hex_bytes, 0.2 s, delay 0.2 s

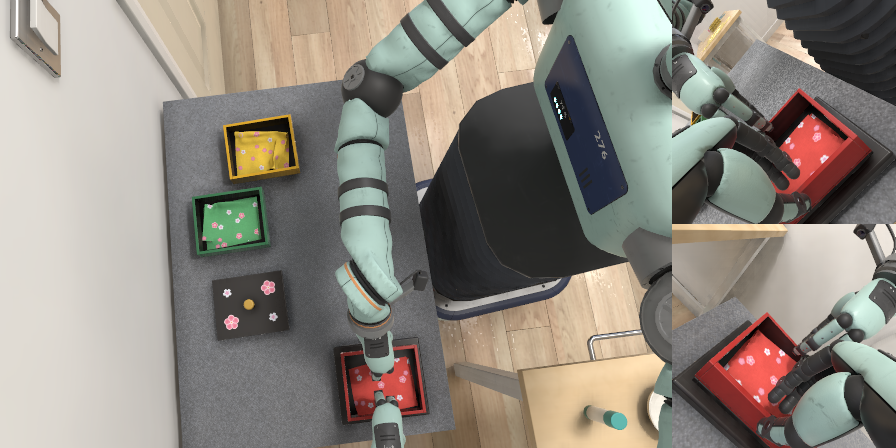R 54 855 -27, -1 100 0, 11 0 -99, 14, tips 13 26 105, 18 52 106, 3 53 106. L 65 856 -127, 0 100 -1, 10 -1 -99, 14, tips 13 -26 105, 18 -52 105, 3 -52 105. Base. Camera 918, -2 98 21, 100 2 0

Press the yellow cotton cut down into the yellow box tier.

7A771F788800800800D5F8008008008008008008008008007A471E795800800800D56800800800800800800800800800800800800
